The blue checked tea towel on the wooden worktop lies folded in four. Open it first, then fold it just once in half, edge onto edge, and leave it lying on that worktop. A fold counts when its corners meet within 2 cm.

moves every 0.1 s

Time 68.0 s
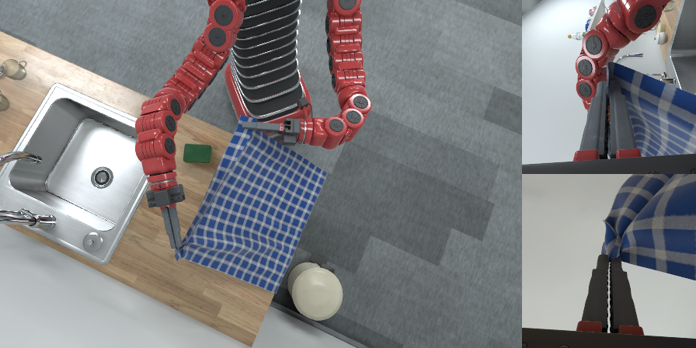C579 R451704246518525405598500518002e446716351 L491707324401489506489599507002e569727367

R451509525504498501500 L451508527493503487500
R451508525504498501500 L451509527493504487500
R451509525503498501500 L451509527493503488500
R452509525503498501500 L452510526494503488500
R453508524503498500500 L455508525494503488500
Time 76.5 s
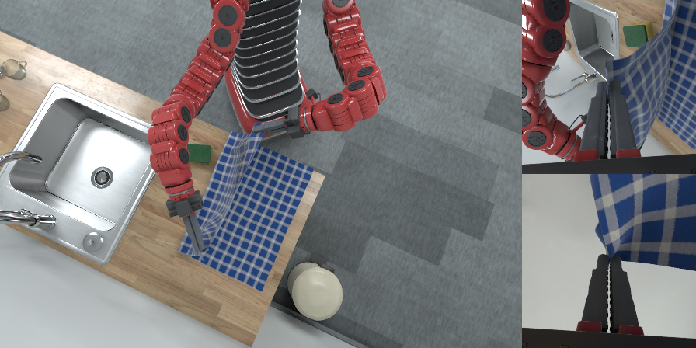C579 R464715244524539411597500526002e452714347 L500720324415553499552582477002e571708365

hold
hold
hold
R500500501 L501501502
R501506501e501506499 L501507502e498505500
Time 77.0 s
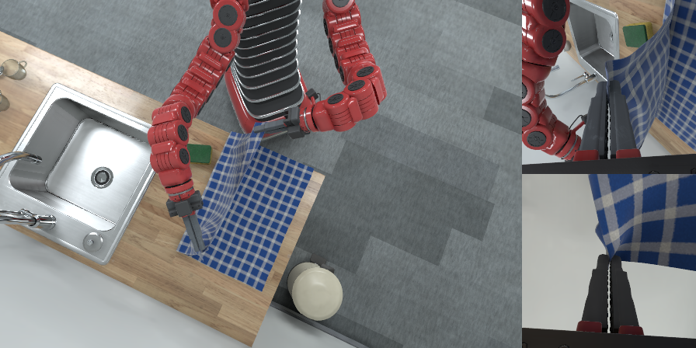C579 R464715244524539411597500526002e452715347 L500720324415553499552582477002e571708365

R501514502e501514499 L501515501e499513500
R501523502e501522500 L500523501e498521500
R500525501e501525499 L500525501e499525499
R501525501e501524499 L501525502e499525500
R501520502e501522499 L501521502e499521499
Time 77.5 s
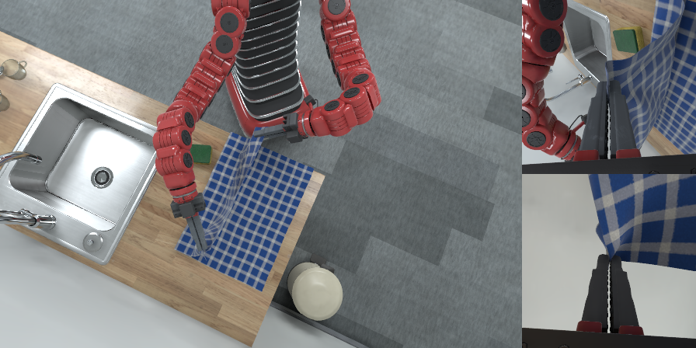C579 R464726244524539411597500526002e453723347 L500731324415553499552582477002e571717366

R500522502e500523499 L501522502e499523499
R501521502e501522499 L501521502e499523498
R502524501e502524498 L500523502e499525498
R502524501e502525498 L501524501e499525498
R500525502e500527498 L501526501e499527499
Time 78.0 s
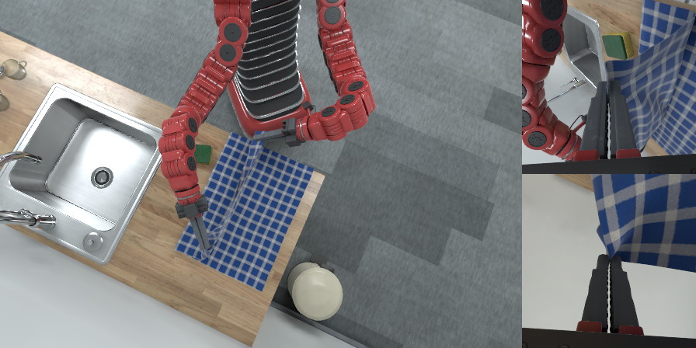C579 R464736244524539411597500526002e453734347 L500740324415553499552582477002e571728366

R500524502e500527498 L501526501e499526499
R500522502e501523498 L500523502e499524499
R501519501e501521497 L501519502e499521498
R501514501e501517496 L501514502e499517497
hold
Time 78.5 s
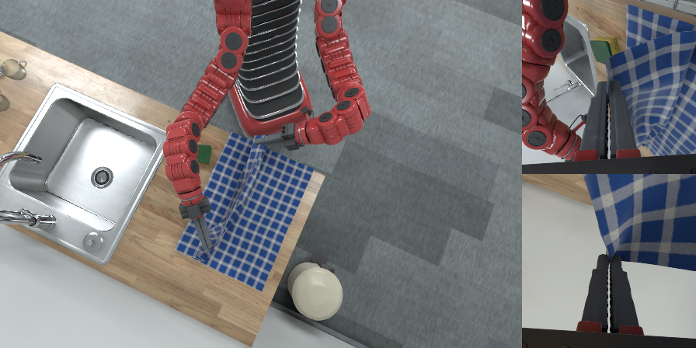C579 R464746244524540411597500526002e453744347 L500751324415553499552582477002e571738366

hold
hold
R501498502
hold
hold
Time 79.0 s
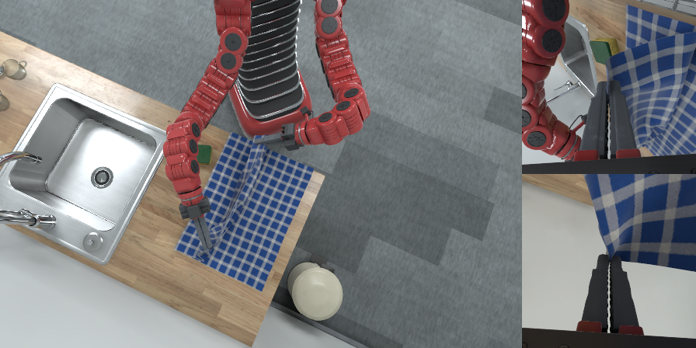C579 R464746244524539411597500526002e453745347 L500751324415553499552582477002e571739366

hold
hold
hold
hold
hold
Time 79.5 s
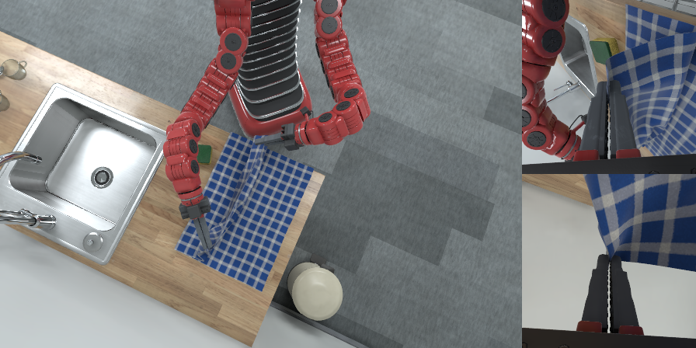C579 R464746244524539411597500526002e452745347 L500751324415553499552582477002e571739366

hold
R508502498501499500500 L507502498499500499500
R516506495502498500500 L514506495499500498500
R527512490503498501500 L523511491498500496500
R533516487504498502500 L530515488498500495500
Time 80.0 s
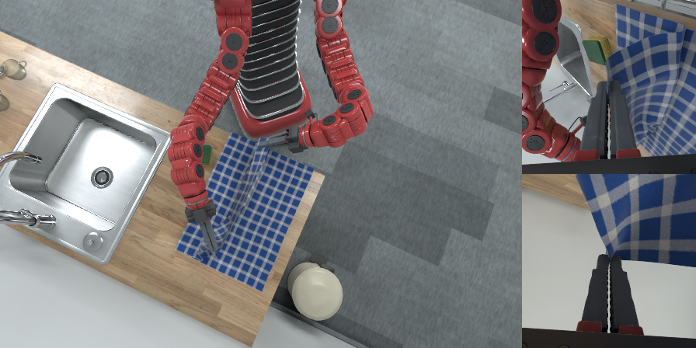C579 R468748242526541413596499528002e456745345 L504753323417555498554581476002e572739365

R539520485505497502500 L534518486497499494500
R540523484506497502500 L536520484496499494500
R541525484505497502500 L534522485496499494500
R539526486504498502500 L533523486497499494500
R534525488503498501500 L530524488497499495500
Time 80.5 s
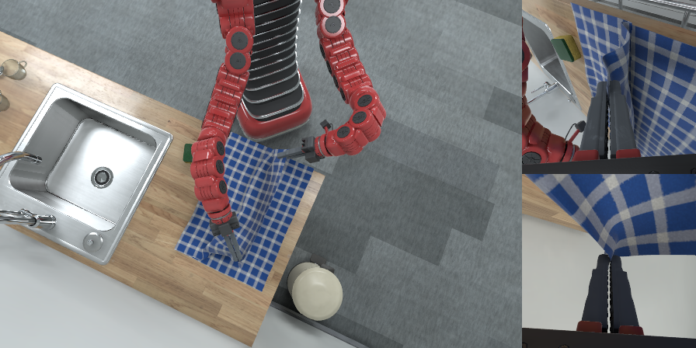C579 R485759234528548417595500532002e469744338 L518762316421561495560575473002e578738365

R529524489502499501500 L526523490
R525524491502499501500 L521521492498500497500
R522522493502499501500 L518520493498499497500
R518520494502499501500 L517518494
R516517495 L515517495498499498500
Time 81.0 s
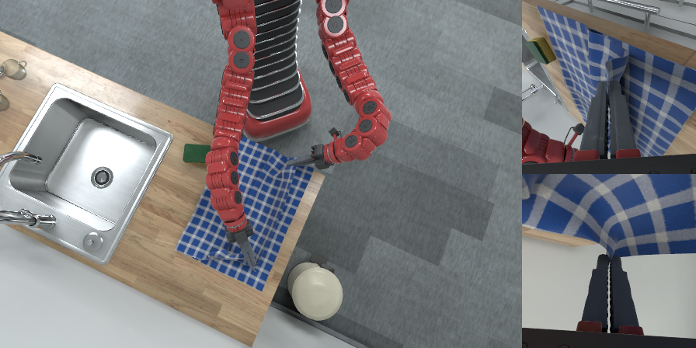C579 R496771229529552420594500534002e478745334 L529773311424565493564571471002e581740364

R516515495501499501500 L513514495
R514514496 L512513496499500498500
R511510496 L511511497
R509510498501499500500 L509509499499500498500
L506505500
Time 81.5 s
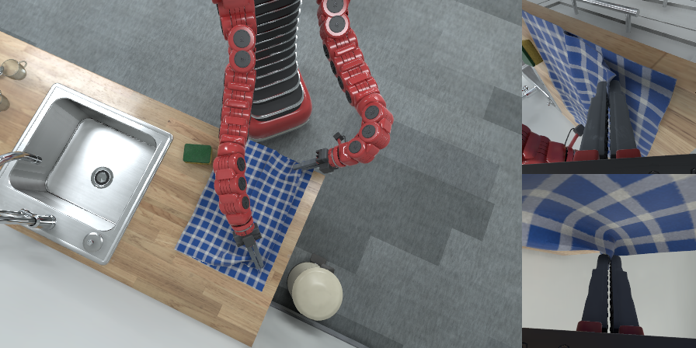C579 R502777227530553421594500535002e482744332 L533779309425566492565570470002e583740364

R503502501
L501500501
hold
R501498501
hold
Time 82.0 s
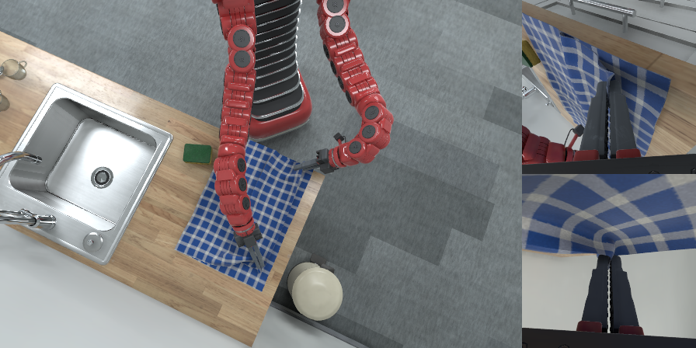C579 R502777227530553421593499536002e483744332 L533779309426566492565569470002e583740364

hold
R503500500 L504499500
R506502498 L507499498
R509503496 L510499497
R510504495 L511499496
